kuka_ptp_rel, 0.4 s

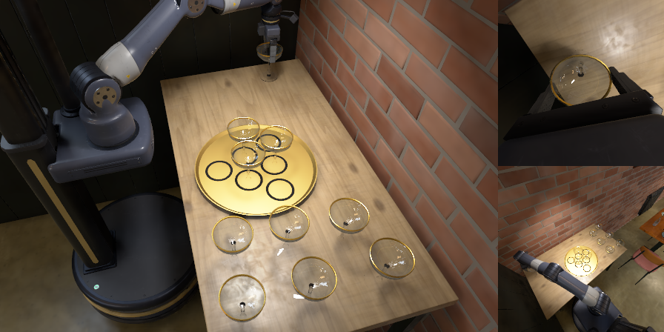R joints -23 68 29 0 82 29, 664 259 133, 0 0 -100, -10 -99 0, 100. Torso joints 515. Base. Camera 243 -945 888, 18 65 -74, 96 -27 -1

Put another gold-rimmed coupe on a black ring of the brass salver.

PTP_REL {A1 5.48, A2 -9.80, A3 13.59, A4 -0.06, A5 -3.74, A6 -13.00}
GRIP(97.7)
